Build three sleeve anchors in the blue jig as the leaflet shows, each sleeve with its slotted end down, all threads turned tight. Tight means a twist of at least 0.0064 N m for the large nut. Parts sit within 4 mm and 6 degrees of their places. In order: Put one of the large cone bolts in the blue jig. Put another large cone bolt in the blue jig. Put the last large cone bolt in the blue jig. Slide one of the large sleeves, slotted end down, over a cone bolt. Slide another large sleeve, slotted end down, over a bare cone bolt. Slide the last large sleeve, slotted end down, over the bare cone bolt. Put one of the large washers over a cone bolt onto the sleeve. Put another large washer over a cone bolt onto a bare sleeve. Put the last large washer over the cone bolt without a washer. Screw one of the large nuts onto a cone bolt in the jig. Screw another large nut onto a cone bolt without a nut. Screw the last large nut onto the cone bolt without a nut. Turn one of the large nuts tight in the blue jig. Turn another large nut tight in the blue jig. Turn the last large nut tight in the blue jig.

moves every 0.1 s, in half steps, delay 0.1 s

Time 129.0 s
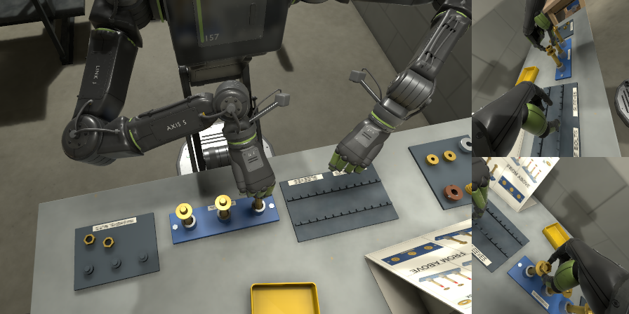C562 R513658316500600499545500411014t515527624i515568626m506545564r490542558l478541552e429631329 L566665335500600500573500568019t515477624i515429625m506457574r490460565l479461560e625602412

R477504523501468498500t500480500i501521498m500498504r500499504l500500503
R466502523503468499500t500471500i502533497m500499507l501498505
R453498519502470501500t500473499i503537493m500500506r500500504l501498504e433488518
R455498520500472500500t500481498i503526493m500500505l500500502e436486520
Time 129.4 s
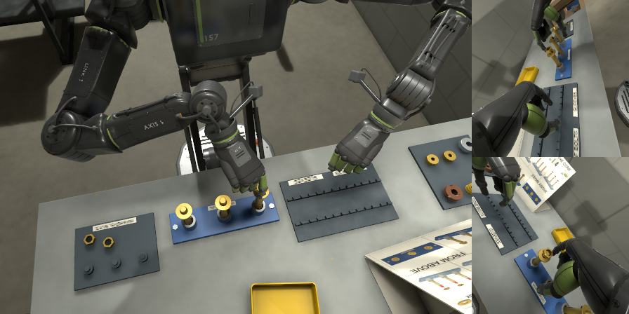C562 R507659321500600500565500424055t515501625i515599624m506543570r490541562l479540556e418631332 L566665335500600500573500568019t515477624i515429625m506457574r490460565l479461560e625602412

R468498522500472500500i500503499r500500502l500500502
R487500523500472500500i499492504m500500502r500500502
R504500519501472498500i499489505
R519502511501472498500i502492504r500500501
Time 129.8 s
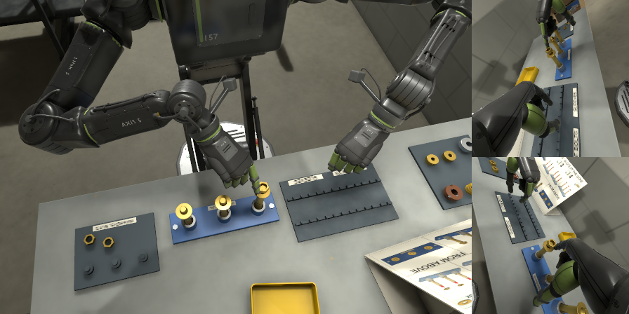C562 R501659324500600499579500439073t515488623i512610622m506543574r490541565l478540559e408629335 L566665335500600500573500568019t515477624i515429625m506457574r490460565l479461560e625602412

R529502500502472501500i504495502r500499501
R525498481500476500500i501500500
R515498467500480500500i500502499
R498498463500488500500i500503499
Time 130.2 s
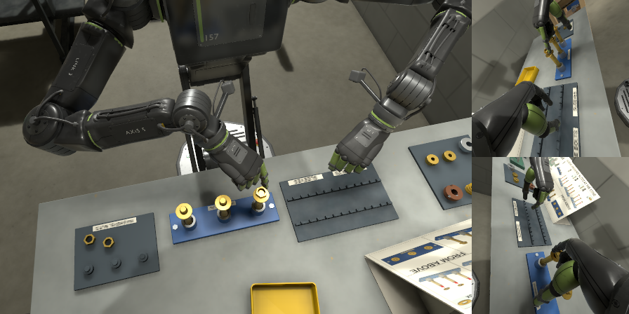C562 R507660323500600500589500455071t515488623i516604624m506544574r490540566l478540559e410629334 L566665336500600500573500568019t515477624i515429625m506457574r490460565l479461560e625602412

R485496468
R473496479
R466496494i499500500
R466500511
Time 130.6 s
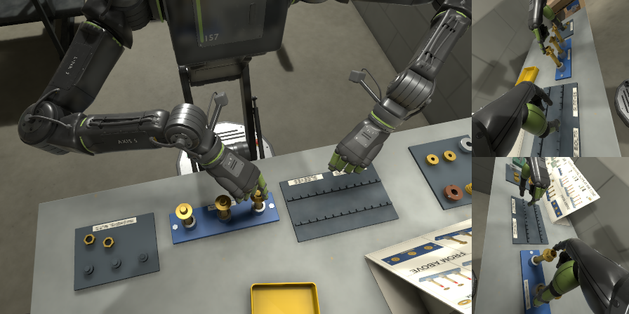C562 R504659316500600500591500458073t515488623i516608623m506544574r490540566l478540559e408628335 L566665335500600500573500568019t515477624i515429625m506457574r490460565l479461560e625602412

R473502525i500497501
R489500534
R506500538
R521502526
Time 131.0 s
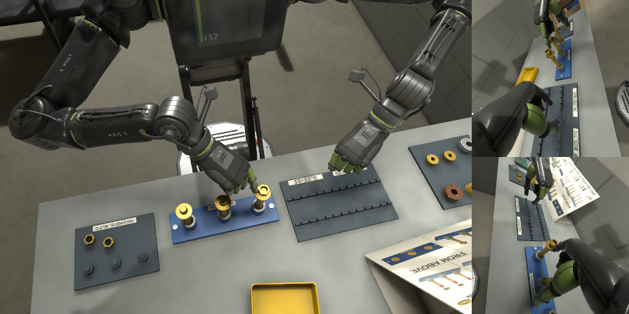C562 R500660322500600500591500458071t515488623i515605624m506544574r490540566l478540559e403628338 L566665335500600500573500568019t515477624i515429625m506457574r490460565l479461560e625602412

R531502511
R531498494i500501500
R523496480
R508498470
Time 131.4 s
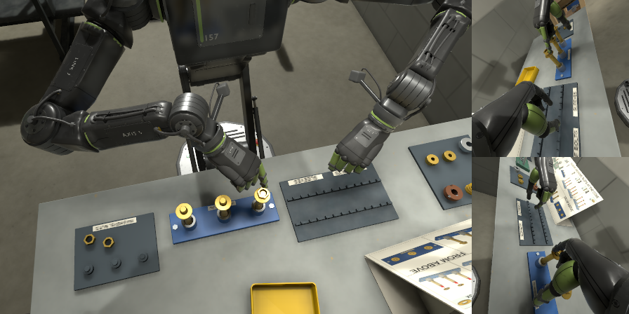C562 R506660323500600500591500458072t515488623i515606624m506544574r490540566l478540559e409629335 L566665335500600500573500568019t515477624i515429625m506457574r490460565l479461560e625602412

R495500468
R480498477
R467498488
R464500507
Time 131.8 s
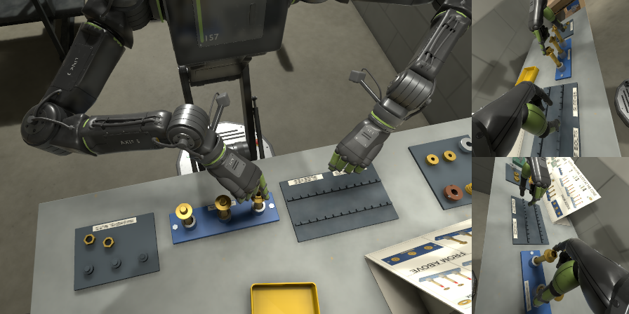C562 R505660317500600500591500458072t515488623i515608623m506544574r490540566l478540559e409629335 L566665335500600500573500568019t515477624i515429625m506457574r490460565l479461560e625602412

R468502522i500498501
R483500532
R500498536
R517498528e513498492
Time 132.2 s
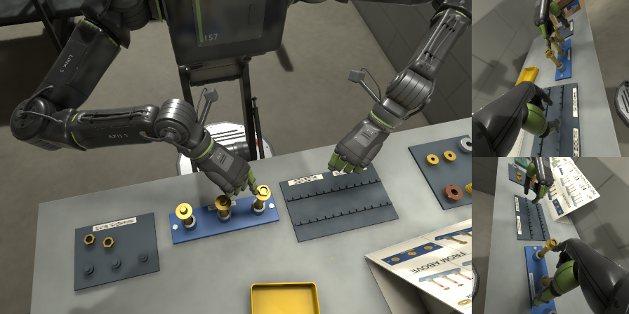C562 R500661321500600500591500458071t515488623i515605624m506544574r490540566l478540559e403629338 L566665335500600500573500568019t515477624i515429625m506457574r490460565l479461560e625602412

R528500516
R531500501
R528500487
R515498474
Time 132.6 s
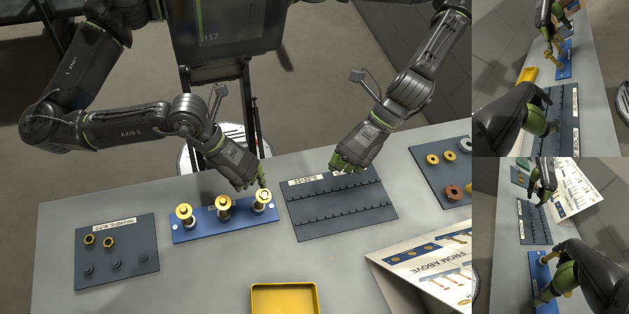C562 R505661323500600500591500458071t515488623i515605624m506544574r490540566l478540559e408629336 L566665335500600500573500568019t515477624i515429625m506457574r490460565l479461560e625602412

R500498468i500501500
R483498474
R471498483
R463500497
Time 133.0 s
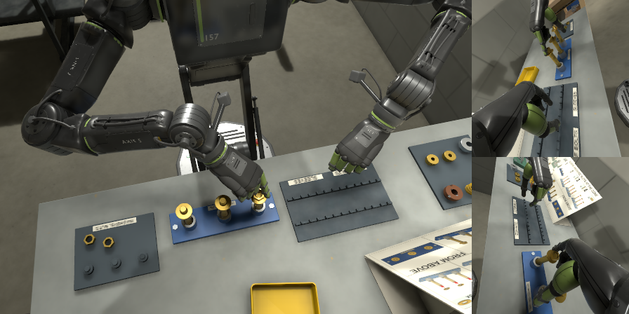C562 R505661317500600500591500458072t515488623i517607623m506544574r490540566l478540559e409629335 L566665335500600500573500568019t515477624i515429625m506457574r490460565l479461560e625602412

R462502513
R474502528i500498501
R491498535
R509496533
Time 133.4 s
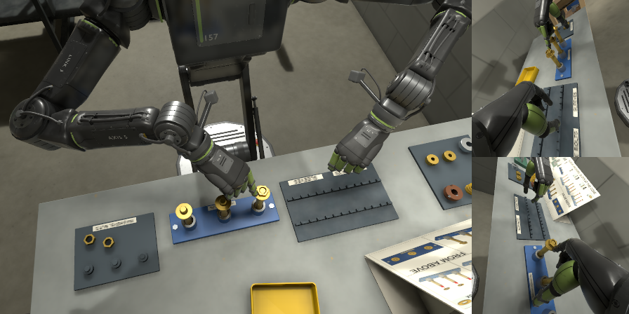C562 R499661320500600500591500458071t515488623i515605624m506544574r490540566l478540559e403628338 L566665335500600500573500568019t515477624i515429625m506457574r490460565l479461560e625602412

R524498526
R533500508
R533498491
R520496477i500501500
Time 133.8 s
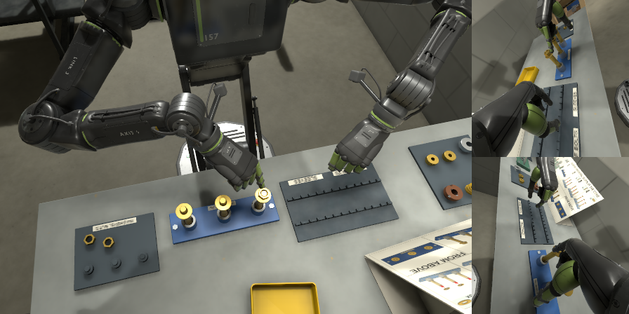C562 R505661324500600500591500458071t515488623i515605624m506544574r490540566l478540559e407630336 L566665335500600500573500568019t515477624i515429625m506457574r490460565l479461560e625602412

R506498470
R490498472
R480498477
R480498487
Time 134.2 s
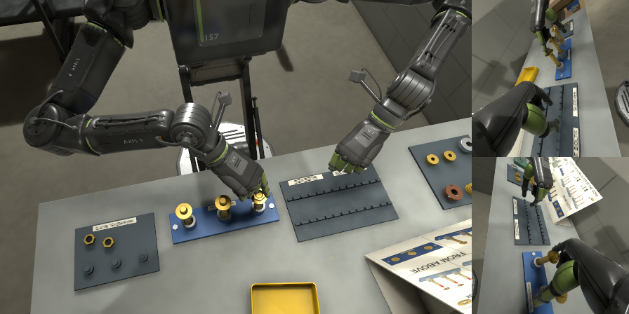C562 R506661318500600500591500458072t515488623i516606624m506544574r490540566l478540559e410629335 L566665335500600500573500568019t515477624i515429625m506457574r490460565l479461560e625602412

R486500496
hold
hold
hold
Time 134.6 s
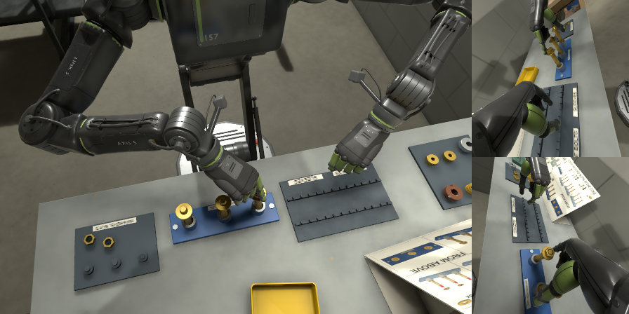C562 R504661316500600500591500458071t515488623i515606624m506544574r490540566l478540559e408629335 L566665335500600500573500568019t515477624i515429625m506457574r490460565l479461560e625602412

hold
R498500503
hold
Ri501500500
hold
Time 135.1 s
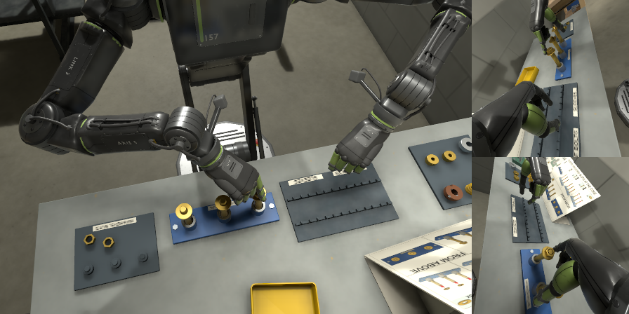C562 R504661316500600500591500458071t515488623i515606624m506544574r490540566l478540559e408629335 L566665335500600500573500568019t515477624i515429625m506457574r490460565l479461560e625602412

hold
R483500508
R468502515i501501500
R471502529
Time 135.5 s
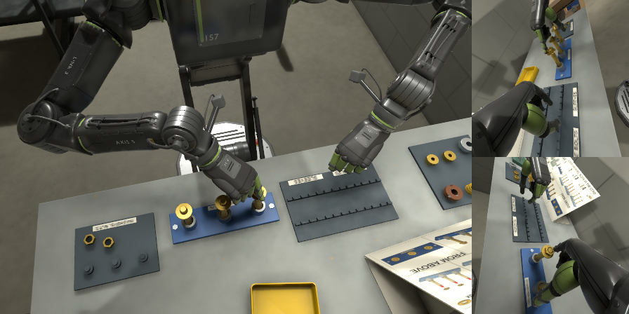C562 R502661317500600500591500458072t515488623i515606624m506544574r490540566l478540559e407629336 L566665335500600500573500568019t515477624i515429625m506457574r490460565l479461560e625602412

R486498536
R505498535
R523498527
R532496509e531498482
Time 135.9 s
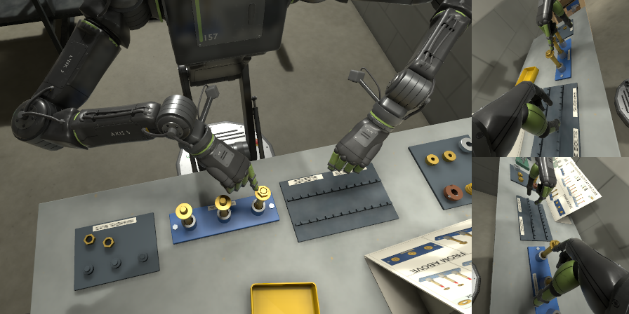C562 R501662324500600500591500458072t515488623i516606624m506544574r490540566l478540559e403630338 L566665336500600500573500568019t515477624i515429625m506457574r490460565l479461560e625602412

R533496493
R523496477i499500500
R508496470
R490496469
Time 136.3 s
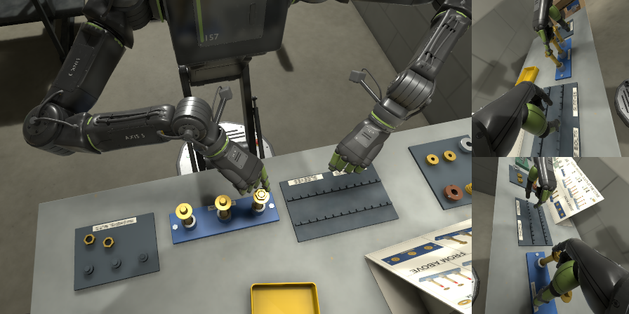C562 R507661321500600500591501458072t515488623i516606624m506544574r490540566l478540559e410629335 L566665335500600500573500568019t515477624i515429625m506457574r490460565l479461560e625602412

R473498475
R463498490
R463500509
R474500528i500496501
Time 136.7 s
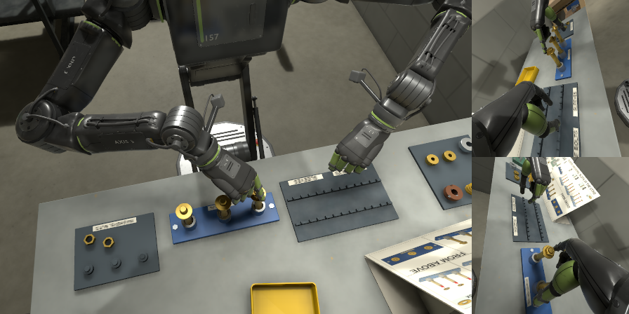C562 R502661317500600500591500458073t515488623i515608623m506544574r490540566l478540559e406628336 L566665335500600500573500568019t515477624i515429625m506457574r490460565l479461560e625602412

R490498537i500497501
R509498537i502496502
R525498531
R531498511i502500500
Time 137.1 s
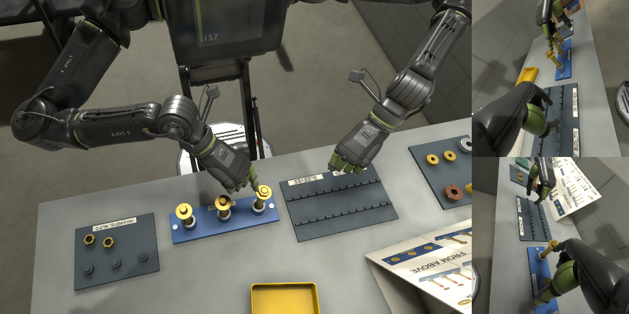C562 R501661323500600500591500458071t515488623i515605624m506544574r490540566l478540559e404629338 L566665335500600500573500568019t515477624i515429625m506457574r490460565l479461560e625602412

R532498492i500501500
R521498476
R507498468
R487498469i500501500
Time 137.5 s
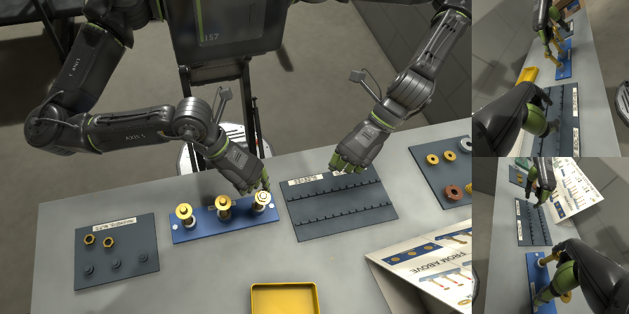C562 R507661321500600500591500458071t515488623i516604624m506544574r490540566l478540559e410630335 L566665335500600500573500568019t515477624i515429625m506457574r490460565l479461560e625602412

R470498473i497503499
R462498489i497502499
R461498505
R468498519i496494502
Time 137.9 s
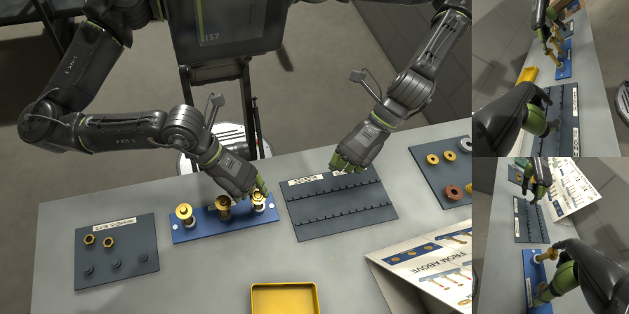C562 R503661318500600500591500459076t515488623i520614621m506544574r490540566l478540559e407629336 L566665335500600500573500569019t515477624i515429625m506457574r490460565l479461560e625602412

R474498531i495489504
R478496536i494485506
R482492534i494484506
R493474524i497488504e499482494
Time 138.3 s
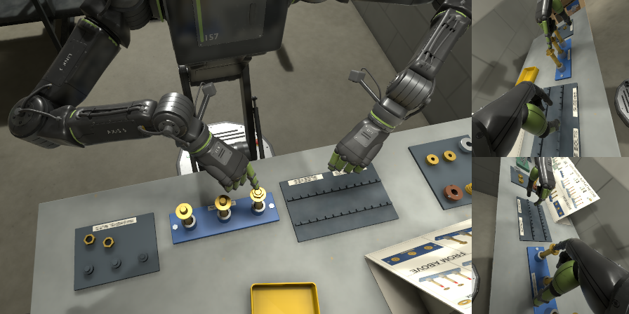C562 R498660324501600499591499458072t515488623i514607623m506544574r490540566l478540559e402629339 L566665335500600500573500568019t515477624i515429625m506457574r490460565l479461560e625602412

R499458512i500496501e506474487
R501466506i502504499
R499486504i503507498
hold
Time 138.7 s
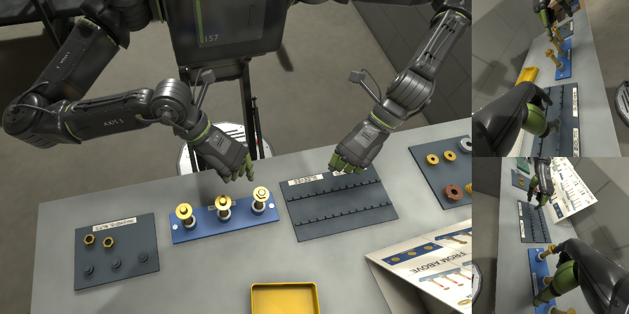C562 R498654326500600500591500458070t515488623i514602625m506544574r490540566l478540559e402625337 L566665335500600500573500568019t515477624i515429625m506457574r490460565l479461560e625603412

hold
Ri500501500
hold
hold
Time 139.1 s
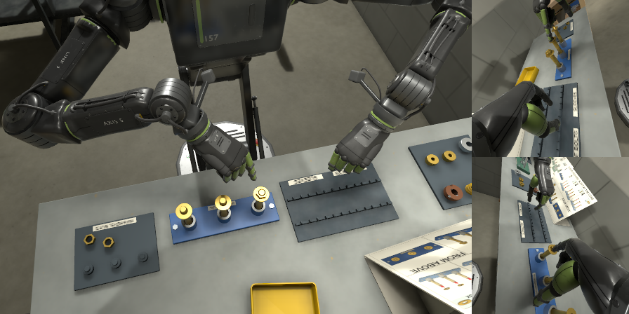C562 R498654326500600500591500458072t515488623i515606624m506544574r490540566l478540559e402625337 L566665335500600500573500568019t515477624i515429625m506457574r490460565l479461560e625603412

R460498485t500502501i500497501
R419498467500502500500t500511501i500488502
R399496461t500512501
R397496463500504500500t500512500i500487500
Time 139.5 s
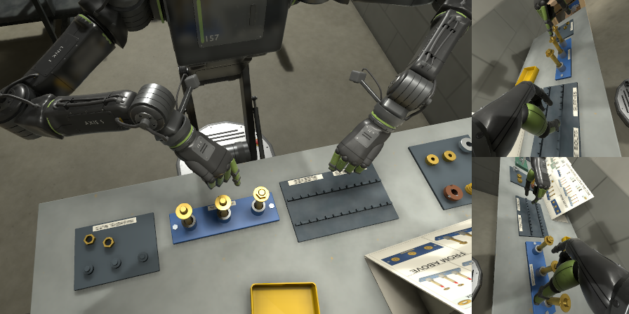C562 R488654321500600500590500457062t515493624i515597626m506544574r490540566l478540559e395624342 L566665335500600500573500568019t515477624i515429625m506457574r490460565l479461560e625603412

R400494462i500489500
R404496464500502500500i500489500
R404496464500502500500t500505499i500488500
R405498465500502500500t500512500i500490500
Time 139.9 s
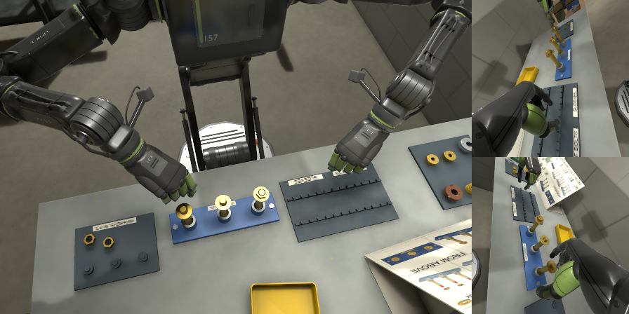C562 R466653313500600500590500455044t515504624i515583626m506544574r490540566l478540559e380619355 L566665335500600500573500568019t515477624i515429625m506457574r490460565l479461560e625603412

R406510464500504500500t500513500i500495500
R411524464t500510500i500497500
R412538463t500501500i500494499
R417546459500502500500t500511499i501484497m500500498r500501498l501500498
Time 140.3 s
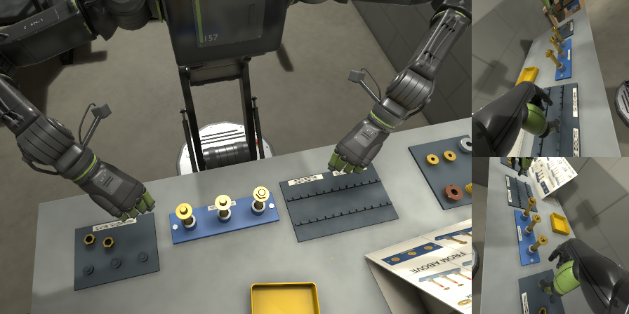C562 R446657305500600500589500454027t515517624i515575626m506544574r490540566l478540559e372615366 L566665335500600500573500568019t515477624i515429625m506457574r490460565l479461560e625603412

R421550457500504500500t500502500i500498500m499500500r500501500l501500500
R424552459i499506501m500500501r500500501
R431552463499502502500e501502498
R441554470499502502500t500499500
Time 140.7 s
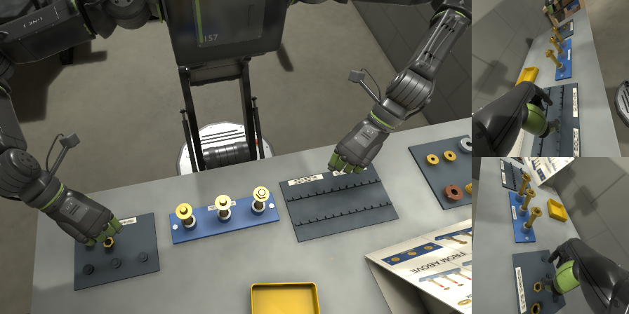C562 R429668295501600501588500452023t515520624i515572625m506543574r490540566l479540559e370616369 L566665335500600500573500568019t515477624i515429625m506457574r490460565l479461560e625603412

R465554481
R487556494i500501500
R497534498
hold
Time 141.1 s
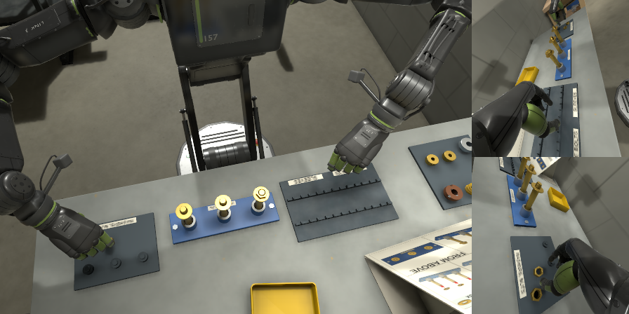C562 R422680291500600501587500451024t515520624i515574625m507544574r490540566l479539559e371618368 L566665335500600500573500568019t515477624i515429625m506457574r490460565l479461560e625603412

R501498503
hold
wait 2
R503496502
hold
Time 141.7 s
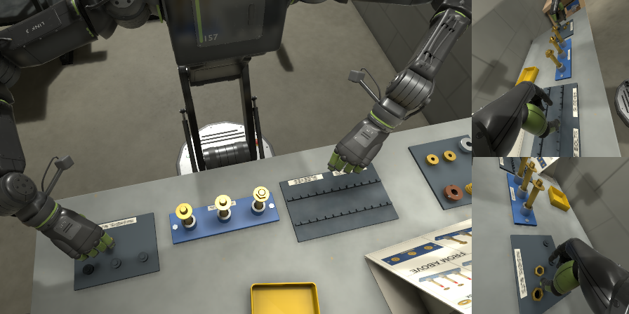C562 R422681291500600500587500451024t515520624i515574625m507544574r490540566l479539559e371618368 L566665335500600500573500568019t515477624i515429625m506457574r490460565l479461560e625602412

hold
hold
R504522501500488500500
R507544500500476500500
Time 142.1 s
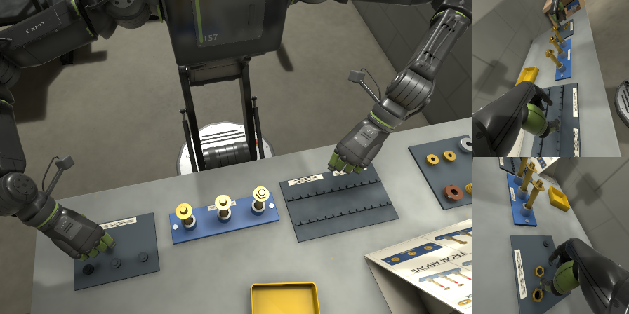C562 R423680291500600500587500451024t515520624i515574625m507544574r490540566l479539559e371618368 L566665335500600500573500568019t515477624i515429625m506457574r490460565l479461560e625602412

R507546500500482500500
R503532499500492500500
R501516503
hold
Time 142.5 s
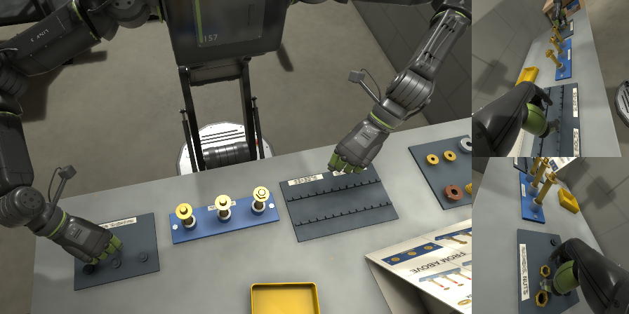C562 R424689291500600500593500462024t515520624i515574625m507544574r490540566l479539559e374623365 L566665335500600500573500568019t515477624i515429625m506457574r490460565l479461560e625603412

hold
hold
Rt500505500i500495500
hold
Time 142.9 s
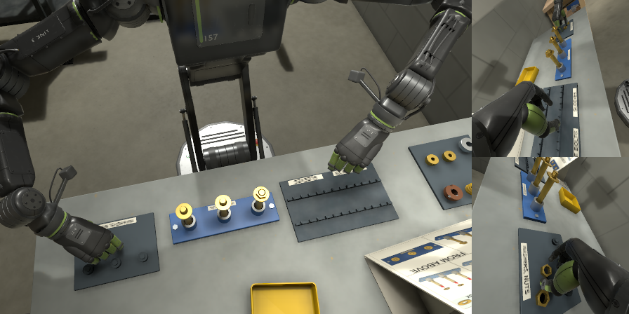C562 R424690291500600500593500462024t515520624i515574625m507544574r490540566l479539559e374623365 L566665335500600500573500568019t515477624i515429625m506457574r490460565l479461560e625602412

Rt500505500i500495500
Rt500504500i500494500
Rt500504500i500494500
Rt499504500i500494500
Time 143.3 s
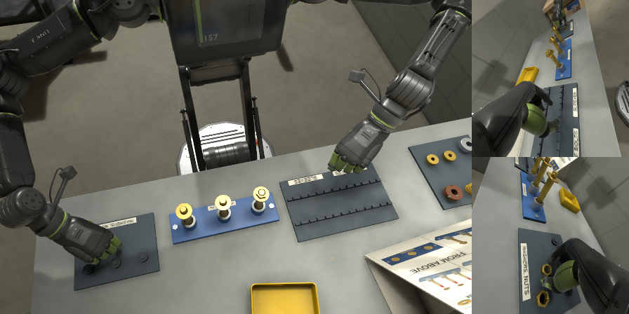C562 R424690291500600500593500462015t515526624i515569626m507543574r490540566l479539559e374623365 L566665335500600500573500568019t515477624i515429625m506457574r490460565l479461560e625602412

Rt500504500i501493500
Rt500504500i501493500
Rt500501500i500497499
Rt501505499i501493498m500500499r500500499
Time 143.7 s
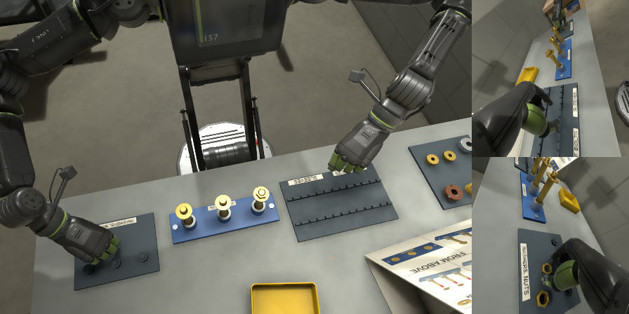C562 R424689291500600500593500462010t515529625i515565627m507544574r490540566l479539559e374623365 L566665335500600500573500568019t515477624i515429625m506457574r490460565l479461560e625602412

Rt501508498i501491497m500500497r500500497l500500497
Ri501492498
Rt500508498i501491498m500500497r500500497
R499498502m500500497r500500497l500500498
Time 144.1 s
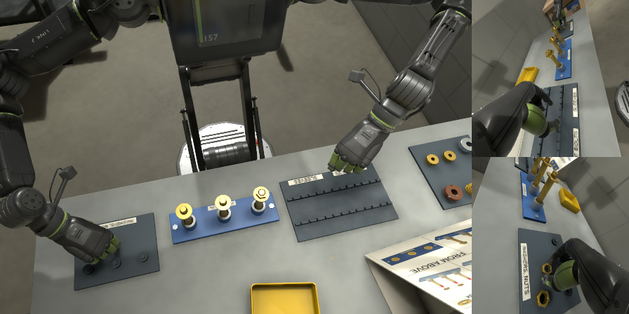C562 R424690291500600500593500462009t515529625i515564626m507544572r490540563l479540557e374623365 L566665335500600500573500568019t515477624i515429625m506457574r490460565l479461560e625603412

R501486503m500500497l500501498
R501468503m500500497r500500497l501501498
R504436501498494499500t501508498m500500497l500501498
R511414502500488500500
